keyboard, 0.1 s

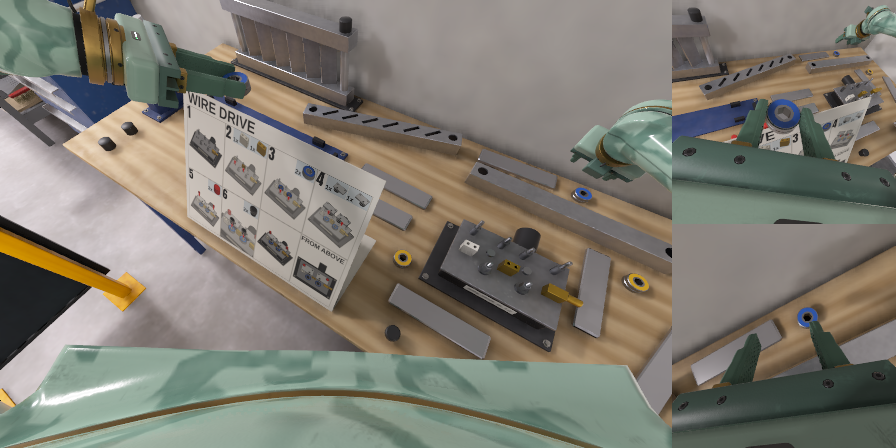R 565 454 408, 46 79 40, 66 0 -75, 60. L -149 229 365, 77 50 41, 47 0 -88, 39. Base. Camera 572, 0 87 50, 100 0 0

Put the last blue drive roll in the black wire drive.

R> d9 f9 s1 k1 e4 j1 L> x10
